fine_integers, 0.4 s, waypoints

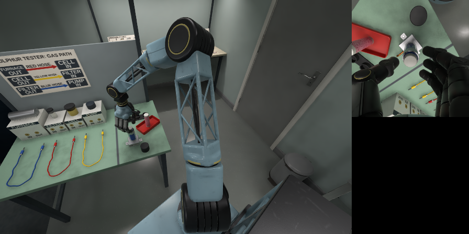R 693 -5 984, 1 0 -100, -48 88 -1, 53, tips 0 -37 176, 30 34 177, 0 39 178, -30 34 177. Camera 6 153 1661, 57 -45 -69, -62 -79 0
69260,-520,98437,-7756,30396,-71,5319,0,-3715,17555,3034,3383,17725,0,3934,17789,-3034,3367,17738

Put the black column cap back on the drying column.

62143,-2789,97769,-8133,30337,19,8727,0,-5598,17556,3034,5368,17779,0,5659,17816,-3034,5363,17792
